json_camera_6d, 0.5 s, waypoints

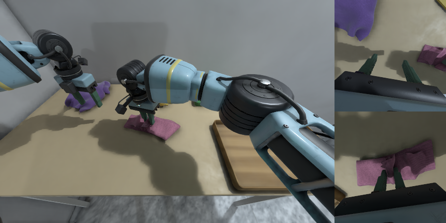R -77 40 479, 13 73 67, -91 -19 38, 20. L -316 -37 459, 0 70 72, 98 14 -14, 70. Base. Head 2 46. Camera 405, 0 -70 -72
{"right": {"position": [-0.077, 0.040, 0.479], "rotation": [-0.399, 0.658, -0.639, -0.908, -0.185, 0.376], "gripper": 0.020}, "left": {"position": [-0.316, -0.037, 0.459], "rotation": [0.196, -0.702, 0.685, 0.981, 0.139, -0.138], "gripper": 0.070}, "base": [0.000, 0.000, 0.000], "head": [0.030, 0.797]}

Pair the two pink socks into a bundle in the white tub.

{"right": {"position": [-0.085, 0.037, 0.480], "rotation": [-0.390, 0.660, -0.642, -0.912, -0.179, 0.370], "gripper": 0.040}, "left": {"position": [-0.316, -0.037, 0.459], "rotation": [0.196, -0.702, 0.685, 0.981, 0.139, -0.138], "gripper": 0.070}, "base": [0.000, 0.000, 0.000], "head": [0.030, 0.797]}
